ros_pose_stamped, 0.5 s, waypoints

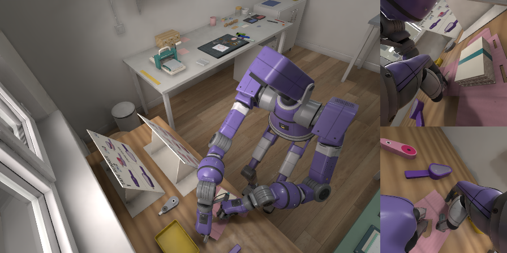R 674 -18 20, -12 -6 -99, 88 46 -13, 23, tips 17 21 107, 16 74 107, 6 44 74, -10 40 66. L 593 3 14, 48 -9 -88, -54 76 -37, 0, tips 21 -44 80, 17 -46 123, 6 -44 74, -10 -40 66. Base. Camera 896 188 1001, -47 -50 -73, -66 74 -9
right_pose: {position: {x: 0.6740, y: -0.0181, z: 0.0197}, orientation: {x: -0.517, y: -0.853, z: 0.057, w: 0.036}}
right_gripper: {position: 0.0225}
right_thumb: {thumb_x: 0.0168, thumb_y: 0.0213, thumb_z: 0.1067}
right_index: {index_x: 0.0164, index_y: 0.0737, index_z: 0.1073}
right_middle: {middle_x: 0.0060, middle_y: 0.0438, middle_z: 0.0740}
right_ring: {ring_x: -0.0100, ring_y: 0.0404, ring_z: 0.0660}
left_pose: {position: {x: 0.5928, y: 0.0026, z: 0.0144}, orientation: {x: -0.326, y: 0.912, z: -0.125, w: 0.216}}
left_gripper: {position: 0.0000}
left_thumb: {thumb_x: 0.0213, thumb_y: -0.0439, thumb_z: 0.0803}
left_index: {index_x: 0.0175, index_y: -0.0463, index_z: 0.1234}
left_middle: {middle_x: 0.0059, middle_y: -0.0438, middle_z: 0.0742}
left_ring: {ring_x: -0.0101, ring_y: -0.0399, ring_z: 0.0664}
base: {forward: 0.0000, left: 0.0000, turn_left: 0.000}

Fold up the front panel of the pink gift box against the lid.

right_pose: {position: {x: 0.6681, y: -0.0191, z: 0.0228}, orientation: {x: -0.517, y: -0.853, z: 0.061, w: 0.035}}
right_gripper: {position: 0.0187}
right_thumb: {thumb_x: 0.0172, thumb_y: 0.0211, thumb_z: 0.1068}
right_index: {index_x: 0.0173, index_y: 0.0664, index_z: 0.1049}
right_middle: {middle_x: 0.0060, middle_y: 0.0438, middle_z: 0.0741}
right_ring: {ring_x: -0.0100, ring_y: 0.0404, ring_z: 0.0661}
left_pose: {position: {x: 0.5922, y: 0.0044, z: 0.0052}, orientation: {x: -0.327, y: 0.913, z: -0.118, w: 0.212}}
left_thumb: {thumb_x: 0.0213, thumb_y: -0.0439, thumb_z: 0.0799}
left_index: {index_x: 0.0197, index_y: -0.0351, index_z: 0.1185}
left_middle: {middle_x: 0.0059, middle_y: -0.0438, middle_z: 0.0741}
left_ring: {ring_x: -0.0102, ring_y: -0.0401, ring_z: 0.0656}
base: {forward: -0.0001, left: -0.0002, turn_left: 0.000}
